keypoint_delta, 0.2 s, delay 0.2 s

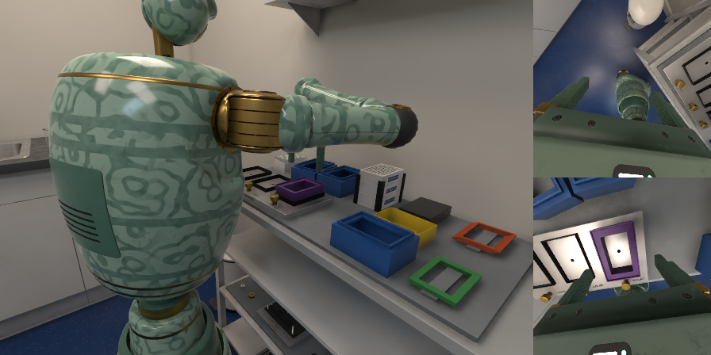R 121 251 862, 1 100 1, 63 0 -78, 108. L -347 182 1096, 0 100 0, 96 0 -27, 110. Base. Camera 400, 0 33 94, 100 -1 0

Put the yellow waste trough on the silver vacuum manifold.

R568482445465500457534500543 L500500499 B500500500
